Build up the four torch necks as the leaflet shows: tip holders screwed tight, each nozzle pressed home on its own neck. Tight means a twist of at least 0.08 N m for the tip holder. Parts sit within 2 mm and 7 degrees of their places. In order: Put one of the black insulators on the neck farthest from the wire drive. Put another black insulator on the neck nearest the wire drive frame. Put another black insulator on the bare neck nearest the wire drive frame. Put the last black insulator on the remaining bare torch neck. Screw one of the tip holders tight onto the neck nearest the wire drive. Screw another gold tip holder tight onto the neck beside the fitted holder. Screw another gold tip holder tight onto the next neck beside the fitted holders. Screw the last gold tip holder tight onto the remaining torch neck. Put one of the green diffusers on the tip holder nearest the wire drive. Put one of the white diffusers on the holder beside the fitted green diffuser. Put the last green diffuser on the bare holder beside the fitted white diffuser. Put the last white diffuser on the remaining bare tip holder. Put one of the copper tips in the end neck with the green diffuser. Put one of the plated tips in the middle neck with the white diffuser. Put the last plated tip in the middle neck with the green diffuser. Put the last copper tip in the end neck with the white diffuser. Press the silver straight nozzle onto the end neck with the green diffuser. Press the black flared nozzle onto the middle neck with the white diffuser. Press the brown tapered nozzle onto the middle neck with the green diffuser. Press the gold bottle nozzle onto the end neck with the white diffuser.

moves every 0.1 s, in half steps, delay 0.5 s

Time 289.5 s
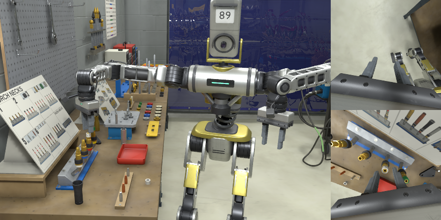C517 R418615560496600497436500577037e433570632 L591614513499600500428500569047e658548537

R474522599491508513500e551554579
R470524600493510514500e557530582
R466524598493510514500
R458526594493508514500
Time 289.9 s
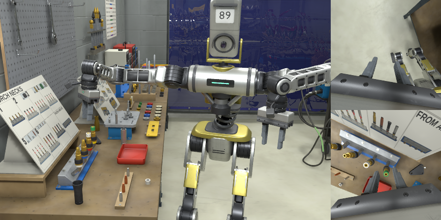C517 R412613580487599490441501581037e439582650 L591614513499600500428500569047e658548537

R450532589493508514500
R441536580493510514500e546526533
R429538572493510514500e533524520
R420542557493508514500e518520507
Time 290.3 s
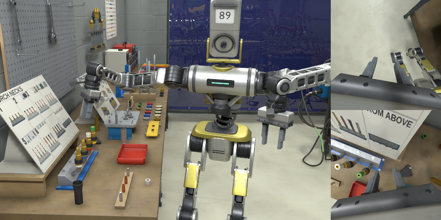C517 R405617601477596485447500585037e450592667 L591614513499600500428500569047e658549537

R415546545493508514500e502514496
R408546532493510516500e489510485
R403548518493510516500e476508474
R403548506495510516500e468506466
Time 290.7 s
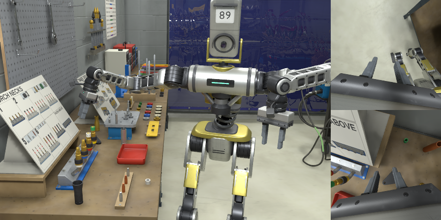C517 R395624616468593482452500588037e459596675 L591614513499600500428500569047e658548537

R406548496495510516500e462504460
R426546493495508514500e470506464
R456544493495506510500
R482534495497502508500
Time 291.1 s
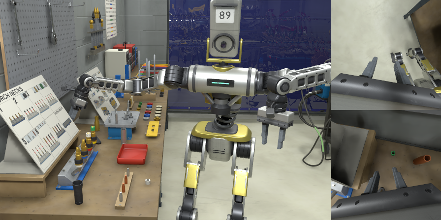C517 R373635626456587479458501591037e459600673 L591614513499600500428500569047e658548537

R494518496
R498508498
hold
hold
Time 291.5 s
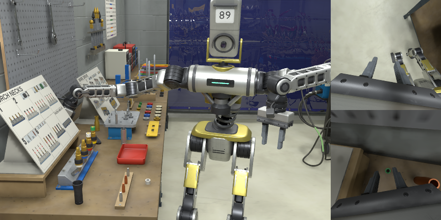C517 R358645625448583479464500593037e453601666 L591614513499600500428500569047e658548537

hold
R500516500
R498532502
R498534502
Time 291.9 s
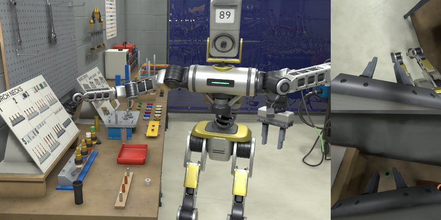C517 R357648625446581479464500593037e453602666 L591614513499600500428500569047e658548537

R500524500
R500512500
hold
hold
R500500500500502500473
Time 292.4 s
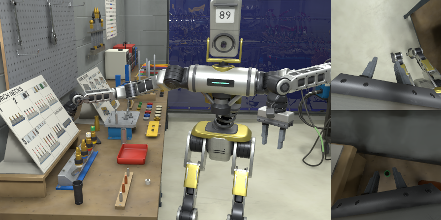C517 R357651625446581479463500593037e453602665 L591614513499600500428500569047e658548537

hold
hold
hold
R502498500
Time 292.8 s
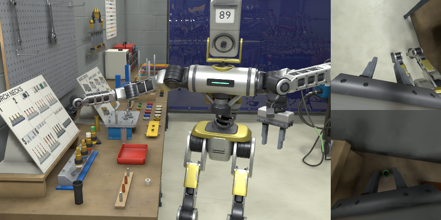C517 R357654625446581479463500593037e453603665 L591614513499600500428500569047e658548537

R508486499e506504506
R520470495e513502515
R539458490500498498500e522500525
R553456487e526498530
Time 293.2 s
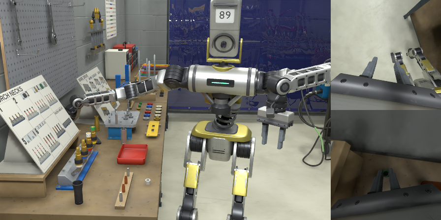C517 R357654625446581479464500593017e453603665 L591614513499600500428500569047e658548537

R545466489e524500526
R531476492e515500515
R514490495
hold
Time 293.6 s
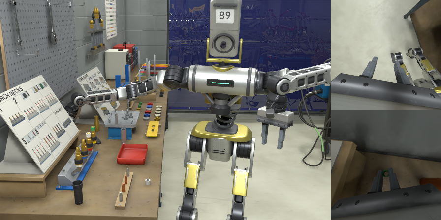C517 R362649624446582479464500593017e456603668 L591614513499600500428500569047e658548537

hold
R500500500
R504498500
R516488495
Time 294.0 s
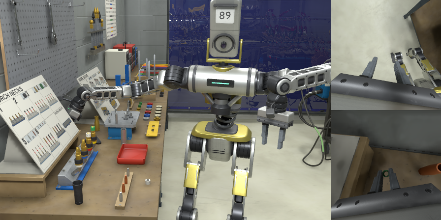C517 R369643622446582479464500593017e459603672 L591614513499600500428500569047e658549537

R533476488
R555462479500498498500
R576452473500494498500e527500522
R588448466500494498500e527502520
R593452460502494496500e521502515
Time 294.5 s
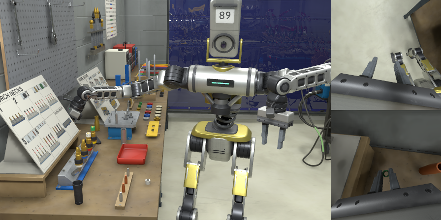C517 R369643622447582479463500593017e460603672 L591614513499600500428500569047e658549537

R593456452502494496500e509496509
R590460446500496496500e498492502
R582462433500496496500e479490491
R575464423e457484475
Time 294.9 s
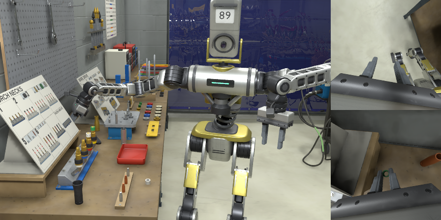C517 R382634618447582478461500592017e465603677 L591614513499600500428500569047e658548537

R564464414500500498500e439474458
R554464409500504498500e425466443
R546464403500506500500e416454429
R538464400e417442417
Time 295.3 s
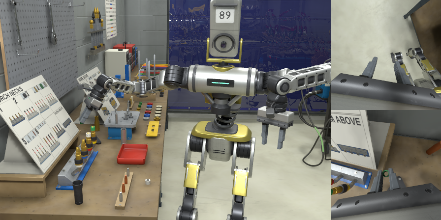C517 R402625607450583477458500591017e465602677 L591614513499600500428500569047e658548537

R527472395498502502500e426430407
R515482391498502504500e436422402
R505492388498502506500
R497498388
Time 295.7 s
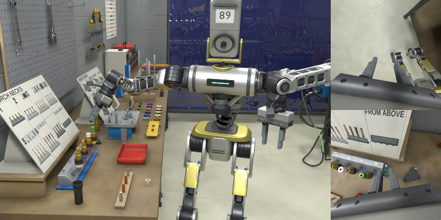C517 R415617589450584478460500591017e450594666 L591614513499600500428500569047e658548537

R489504389496502502500
R485508397e488442399
R485510419498502500500
R487510445
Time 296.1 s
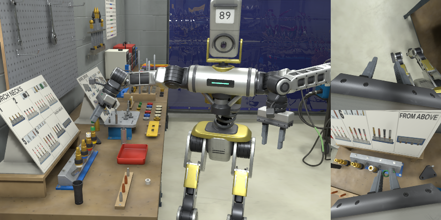C517 R420612567447582479462499592017e436578645 L591614513499600500428500569047e658549537

R494512472
R497508490500500500500
R498504500
R498504502
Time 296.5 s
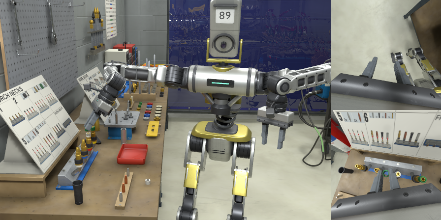C517 R418613544446581479464500593017e433566624 L591614513499600500428500569047e658548537

hold
hold
R500500500
hold
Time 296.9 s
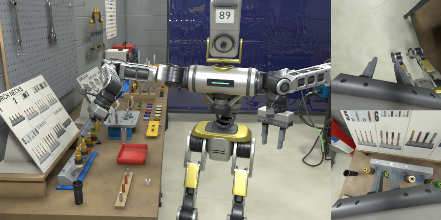C517 R417615539446581479464500593017e433565621 L591614513499600500428500569047e658548537

hold
R502504500
R502510498
R500516498
R498518500
R500518500
R500518500
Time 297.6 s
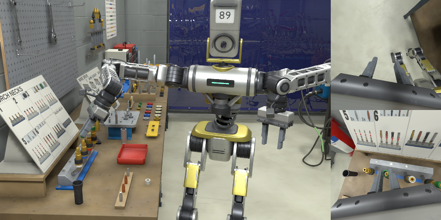C517 R417616539446582479464500593017e433565621 L591614513499600500428500569047e658548537

R500516500
R500514500
R500508500
hold
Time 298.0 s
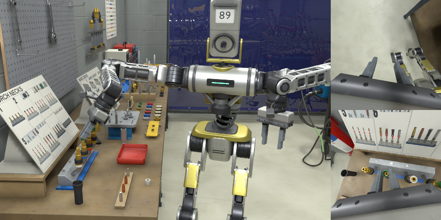C517 R417619539446581479464500593017e433566620 L591614513499600500428500569047e658548537

hold
R500500500500500500520
hold
hold
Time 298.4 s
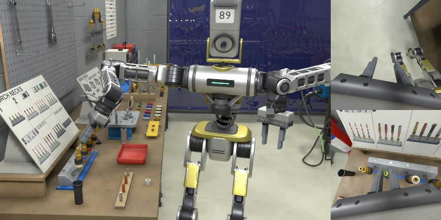C517 R417622539446582479464500593017e433566620 L591614513499600500428500569047e658548537

hold
R500490500500498498500
R502470498500494496500
R520464493503488492500
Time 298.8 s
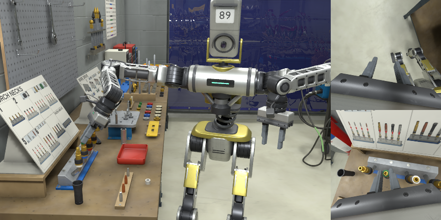C517 R417622539446582479464500593037e433566620 L591614513499600500428500569047e658548537

R551474483507480486500
R578496475509472483500e504480476
R588516472511470483500
R590530472511470483500
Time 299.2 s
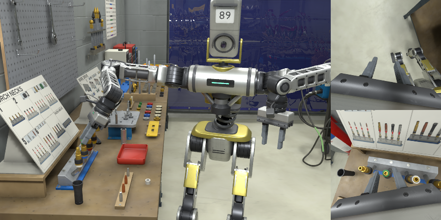C517 R417621538447582479463500593037e433566621 L591614513499600500428500569047e658548537

R592536470513470481500
R592536472513468483500
R592534474513468483500
R592534474515470483500e516490439
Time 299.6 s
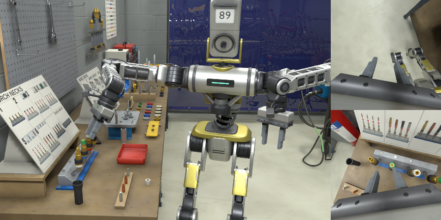C517 R429617535459588475448500586037e434563617 L591614513499600500428500569047e658548537

R590536474517470485500e520490433
R590536474517470487500e525496429
R588536476517470487500
R580546477517470489500
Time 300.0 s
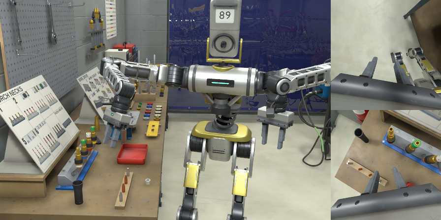C517 R449625529476594477430500572037e435562606 L591614513499600500428500569047e658548537

R565562482517470489500
R547566487517474491500
R524558494512480493500
R508540499508486497500
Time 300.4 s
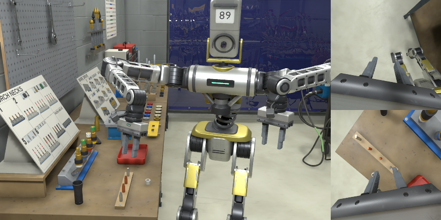C517 R466631524489598484418500557037e439561595 L591614513499600500428500569047e658549537

R500522502
R500508500
hold
hold
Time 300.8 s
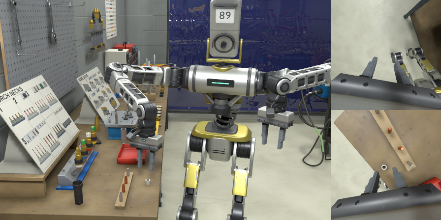C517 R480643520498600496408500538037e446565581 L591614513499600500428500569047e658548537

R500518502
R498534502
R498536502
R500524500
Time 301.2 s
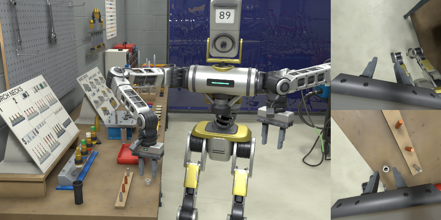C517 R481649520500600500405500532037e447569578 L591614513499600500428500569047e658549537

R500514500
hold
hold
R500498500500500500472
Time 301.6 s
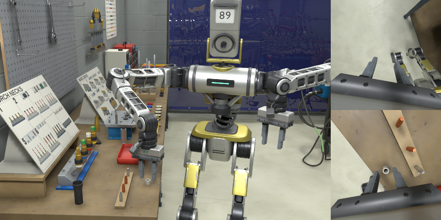C517 R481653520500600500405500532037e447571578 L591614513499600500428500569047e658549537

hold
hold
R500500500
R500498500
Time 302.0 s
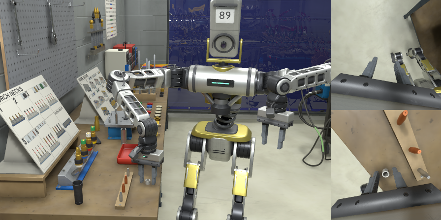C517 R481656520500600500405500532037e448572577 L591614513499600500428500569047e658549537

R498482500
R494464500e495480508
R478450501e489472519
R462446504e484470529
